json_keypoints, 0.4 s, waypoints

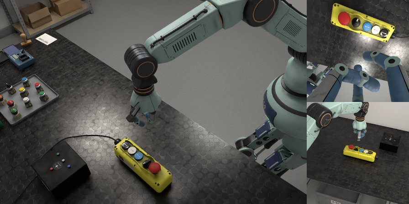R 562 232 233, 0 0 -100, 56 -83 0, 29, tips 0 28 102, 17 10 147, -17 10 147. Camera 498 832 947, 5 -70 -72, -100 0 -7
{"arm": {"points": [562.4, 231.5, 353.1, 548.4, 252.2, 233.2, 575.6, 211.6, 233.0], "thumb": [0.0, 28.0, 102.2], "index": [17.0, 9.9, 146.6], "middle": [-17.0, 10.0, 146.6]}}

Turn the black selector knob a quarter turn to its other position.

{"arm": {"points": [575.0, 287.2, 285.0, 577.0, 312.0, 165.2, 573.1, 264.2, 164.9], "thumb": [0.0, 27.9, 102.3], "index": [16.8, 10.1, 146.7], "middle": [-16.8, 10.1, 146.7]}}
